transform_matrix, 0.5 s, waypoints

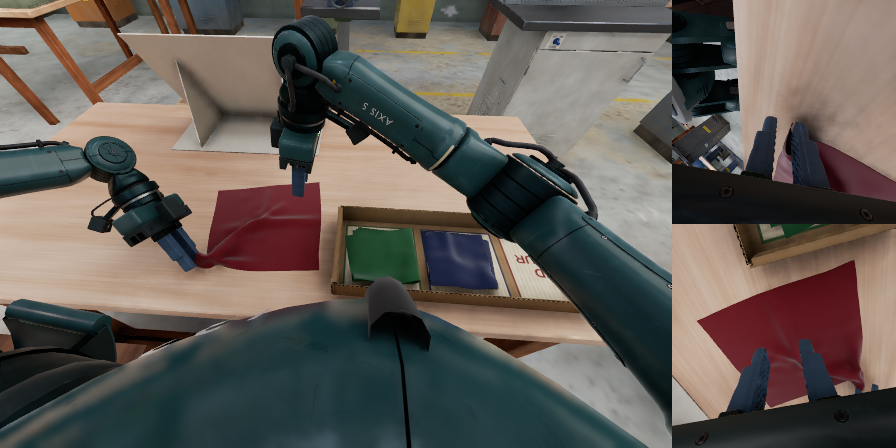R 431 137 124, -1 14 -99, -100 -8 0, 30. L 291 321 24, -38 -55 -74, 86 8 -50, 16. Base. Head 10 52. Camera 103 13 441, 61 11 -79, 17 -98 0
right matrix: 0.081 -0.997 -0.010 0.431 -0.987 -0.081 0.141 0.137 -0.141 -0.002 -0.990 0.124; gripper: 0.030
left matrix: -0.337 0.861 -0.381 0.291 0.828 0.079 -0.555 0.321 -0.448 -0.502 -0.740 0.024; gripper: 0.016
base: 0.000 0.000 0.000
head: 0.175 0.907

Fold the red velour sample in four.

left matrix: -0.278 0.900 -0.334 0.291 0.875 0.094 -0.475 0.343 -0.396 -0.425 -0.814 0.041
base: 0.000 -0.001 0.000
head: 0.173 0.907
